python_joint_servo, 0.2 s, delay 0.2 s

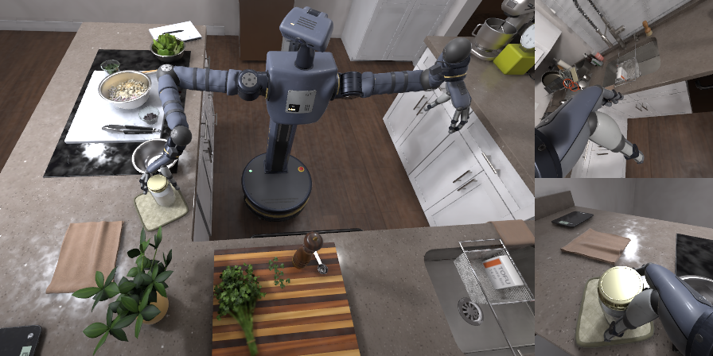R joints 63 99 -67 115 45 -69 126, 474 -578 86, 56 4 -83, 7 -100 0, 96, tips 15 -12 123, 24 104 125, 6 106 125, -10 41 62, -21 39 57. L joints 146 79 -91 108 87 -115 46, 380 440 345, 0 0 -100, -91 -42 0, 96, tips 15 12 123, 21 -106 124, 4 -106 125, -13 -107 122, -28 -104 102. Torso joints 655. Camera 984 -281 965, -52 11 -85, 9 99 7
right.servo_j([1.105, 1.726, -1.165, 2.011, 0.785, -1.210, 2.193])
right.gripper.move(0.096)
right.move_thumb(0.015, -0.012, 0.123)
right.move_index(0.024, 0.104, 0.125)
right.move_middle(0.006, 0.106, 0.125)
right.move_ring(-0.010, 0.041, 0.062)
right.move_little(-0.021, 0.039, 0.057)
left.servo_j([2.553, 1.371, -1.595, 1.884, 1.518, -2.006, 0.811])
left.gripper.move(0.096)
left.move_thumb(0.015, 0.012, 0.123)
left.move_index(0.021, -0.106, 0.124)
left.move_middle(0.004, -0.106, 0.125)
left.move_ring(-0.013, -0.107, 0.122)
left.move_little(-0.028, -0.104, 0.102)
torso.move(0.655)

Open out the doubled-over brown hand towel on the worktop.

right.servo_j([1.125, 1.774, -1.133, 2.046, 0.834, -1.231, 2.157])
right.move_index(0.024, 0.106, 0.125)
right.move_ring(-0.010, 0.041, 0.065)
right.move_little(-0.021, 0.039, 0.058)
left.servo_j([2.555, 1.372, -1.594, 1.884, 1.519, -2.007, 0.810])
